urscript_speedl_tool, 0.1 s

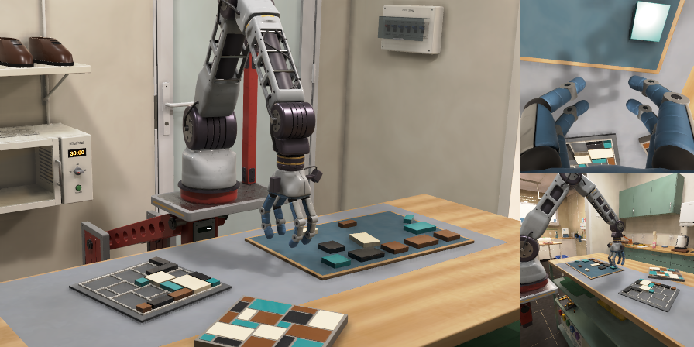R 70 494 1497, -1 100 0, 66 0 -75, 56, tips 18 -36 146, 18 36 146, -18 35 147, -18 -35 146. Camera 570, 1 23 97, 100 -2 0

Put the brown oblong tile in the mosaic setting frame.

speedl(in_tool([0.214, 0.061, -0.006, -0.04, 0.02, 0.08]), a=5)
rq_move(141)
set_thumb([0.000, 0.000, 0.000])
set_index([0.000, 0.000, 0.000])
set_middle([0.000, 0.000, 0.000])
set_ring([0.000, 0.000, 0.000])
